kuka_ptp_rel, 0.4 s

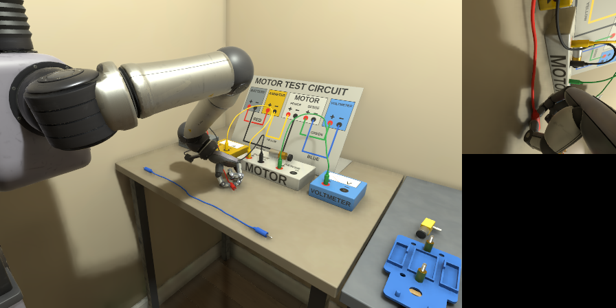R joints 102 18 45 103 68 93 -78, 453 -147 3, -28 -55 -79, 89 -45 0, 2, tips 15 27 90, 15 48 91, 6 36 59, -8 34 53. Torso joints 733. Base. Camera -87 -581 404, 71 58 -39, 64 -77 1

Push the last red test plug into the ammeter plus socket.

PTP_REL {A1 1.02, A2 0.39, A3 0.32, A4 0.67, A5 0.53, A6 0.38, A7 -0.45}
GRIP(0.0)
SET_thumb({thumb_x 0.1, thumb_y 1.1, thumb_z 0.0})
SET_index({index_x 0.0, index_y -1.0, index_z -0.1})
SET_middle({middle_x 0.0, middle_y 0.1, middle_z -2.5})
SET_ring({ring_x 0.0, ring_y 0.0, ring_z -1.5})
